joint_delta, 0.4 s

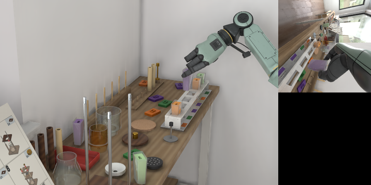R joints -12 -4 127 57 -99 -115, 408 265 156, 50 52 -69, -70 71 3, 24, tips 20 27 149, 20 86 149, 8 54 78, -13 51 69. Torso joints 653. Base. Camera -1054 955 681, 88 -30 -35, -32 -95 1

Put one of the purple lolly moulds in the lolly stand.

R501487486505502465486t500504499i501496499m500500500r500500500 B500500500
